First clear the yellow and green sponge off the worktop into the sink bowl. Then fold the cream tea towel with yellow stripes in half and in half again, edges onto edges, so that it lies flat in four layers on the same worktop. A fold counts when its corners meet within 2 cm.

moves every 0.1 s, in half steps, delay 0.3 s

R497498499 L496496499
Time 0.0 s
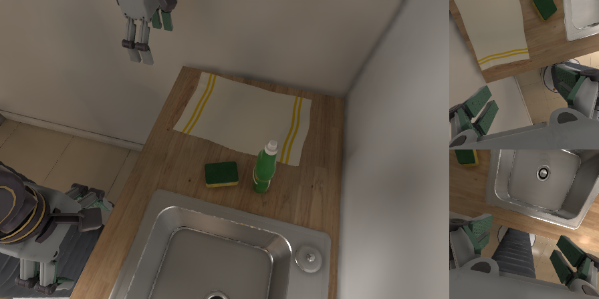C561 R439613271500600501474501403112e383574187 L458604378499600500473500404112e370553429

hold
L498498501
L499500504499498498500
L499500511499494498500
L499500517497494499500
L501504521497492499500
L502506525497490499500
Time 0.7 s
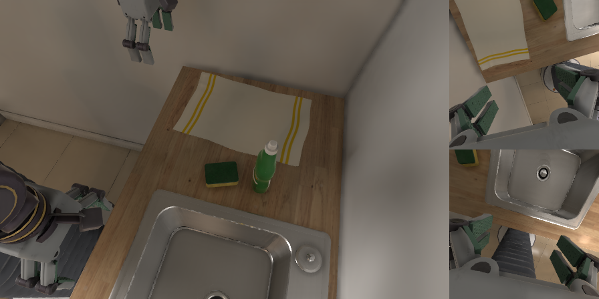C561 R439613271500600501474501403112e383574187 L458604379500600499474499403112e370555430

L503510527496490499500
L505512528496490499500
L504516530496488499500
L504518530496486499500
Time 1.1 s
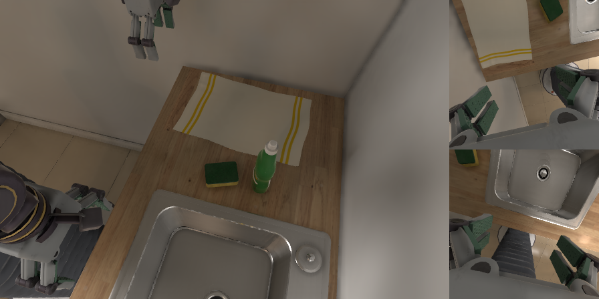C561 R439613271500600501474501403112e383574187 L459606384501600497481497402112e369560432

L504522532496486499500
L506526532494484500500e504546511
L508532529494484500500e506552511
L506538525494486502500e506546506
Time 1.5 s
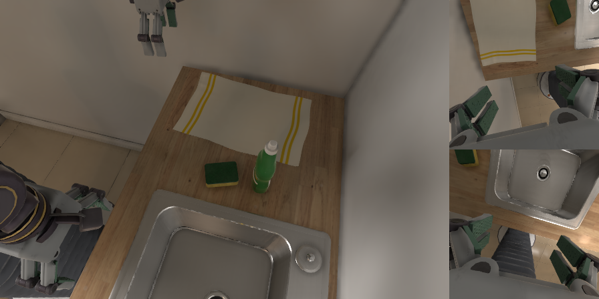C561 R439613271500600501474501403112e383574187 L461610391501600493490493401112e368567435

L507540521494486502500e508550506
L507544515494486502500e511552503
L509546508494486502500e515552501
R495500497 L509556501493488504500e520570497
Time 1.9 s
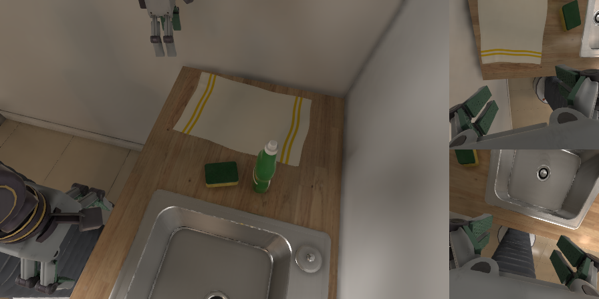C561 R439613271500600501474501403112e383574187 L464618397501599488502488401112e369579437

L513546494495490504500e527572493
L514556485496490506500e530574488
L517552475495492504500e534570482
L521548468495494504500e539568477
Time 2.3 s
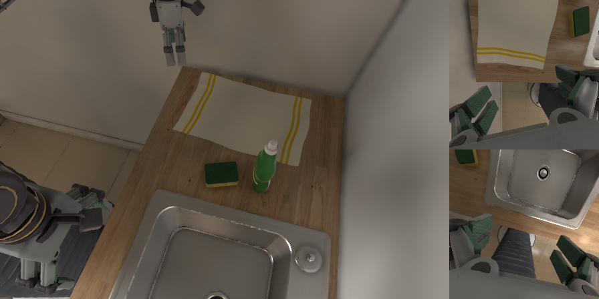C561 R439613271500600501474501403112e383574187 L467627399501599483511483402112e371586437

L523546461497494505500e540558474
L524544452499496504500
L524540446
L525536441501498502500e546544461
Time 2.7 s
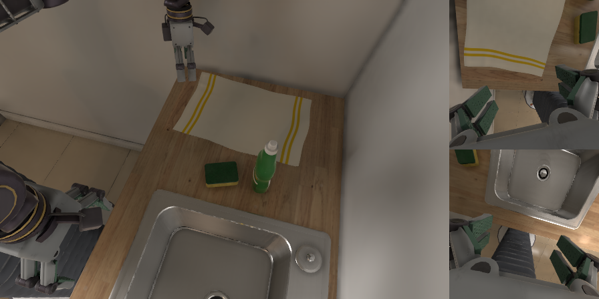C561 R439613271500600501474501403112e383574187 L472640394498598479518480404112e377599434

L525532437501500504500e547534459
L525526430503502501500e552530455
L525520429504502501500e549532452
L522514427506502500500e549526450
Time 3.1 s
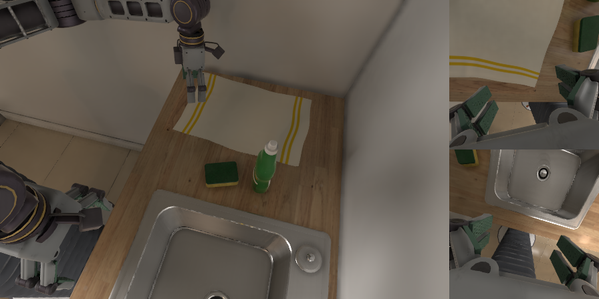C561 R439613271500600501474501403112e383574187 L478650383495598479520480404112e386610427

L522510427506502500500e547516451
L520506428506504498500e547510451
L519502430507504496500e544504454
L518496433507504496500
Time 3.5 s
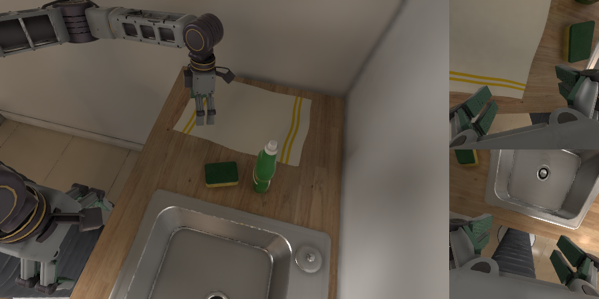C561 R439613271500600501474501403112e383574187 L484656366492598483519484403112e399616415

L516494435507504496500
L515492438509504495500e537500452
L512490441509504495500e537492454
L510486448507504496500e530494458
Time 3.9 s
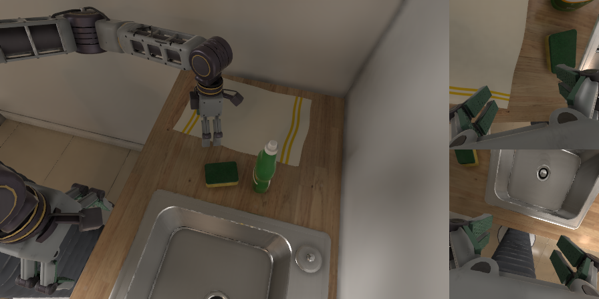C561 R439613271500600501474501403112e383574187 L489657351493599488516489402112e407617405

L510486454507502496500e525494462
L507488458507502496500e524492465
L504488463507502496500e521492468
L504488469505502496500e516494472
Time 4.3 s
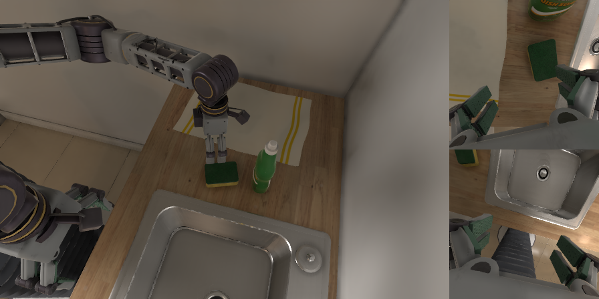C561 R439613271500600501474501403112e383574187 L493655339496600494513495401112e413616397

L503488476503502497500e513494477
L502490480503502497500
L500492487
L497494492
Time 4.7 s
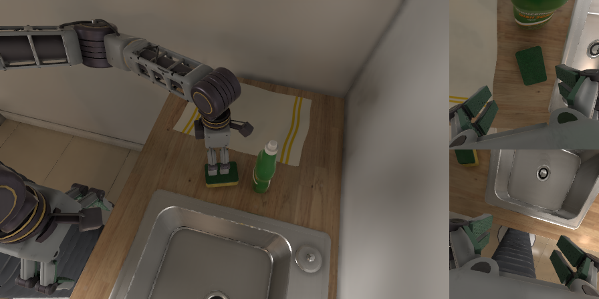C561 R439613271500600501474501403112e383573187 L494653332498600499511499401112e416614392

hold
hold
hold
hold
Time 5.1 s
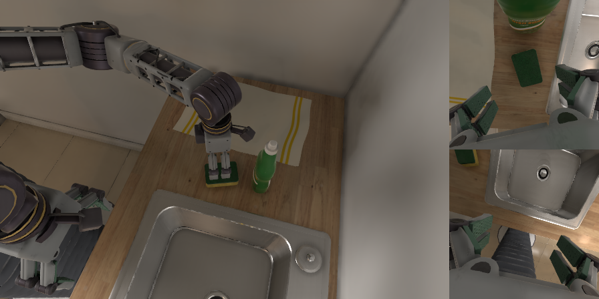C561 R439613271500600501474501403112e383574187 L495653329499600500511500401112e417614391

L497496497
L495494497
hold
L495494497
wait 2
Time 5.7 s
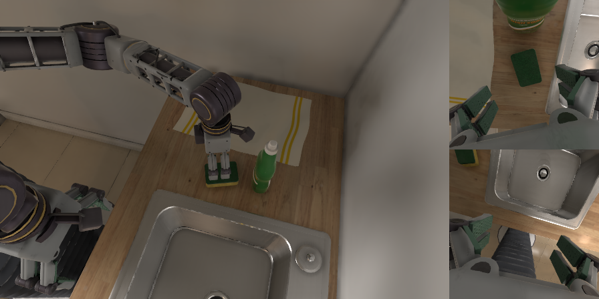C561 R439613271500600501474501403112e383574187 L495652329499600500510500401112e417614391

L501514496499502498494
L506532492501502497483
L508550487502502499500
L510560486
L505562490499502498500
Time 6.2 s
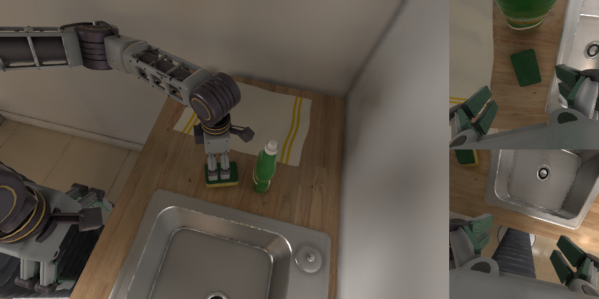C561 R439613271500600501474501403112e383574187 L495655329500600500510500400110e417615390

L502554493
L499544498
L497536499500500500500
L497518499
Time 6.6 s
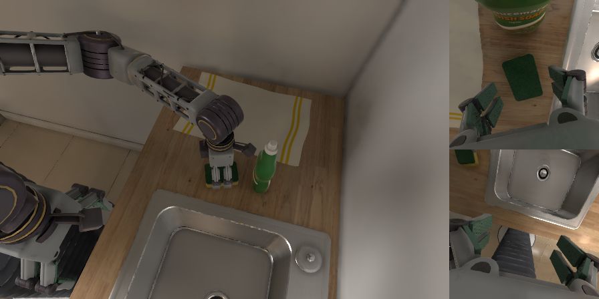C561 R439613271500600501474501403112e383574187 L497668326500600500508500400095e417620387

hold
hold
L497496499500500500460
L496496499500500500460
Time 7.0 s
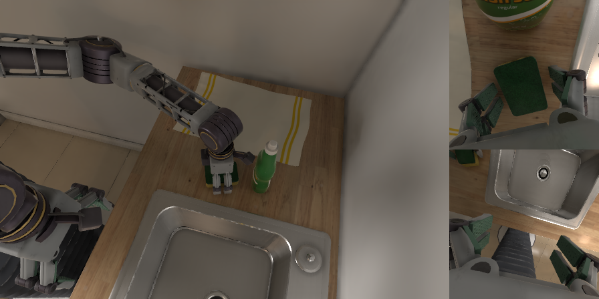C561 R439613271500600501474501403112e383574187 L497675326500600500508500400095e416621387

L496496499500500500460
L497496499499500498466
hold
L497498499502500499493
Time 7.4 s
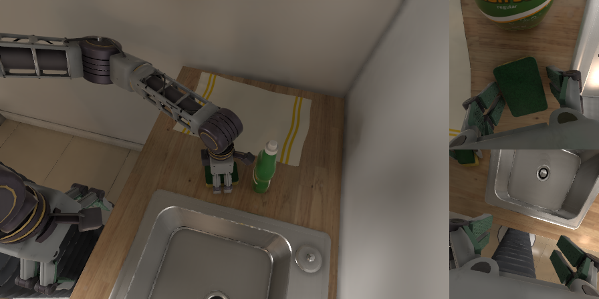C561 R439613271500600501474501403112e383574187 L497675326500600500508500400072e416621387

hold
L497498499500500500500
hold
hold
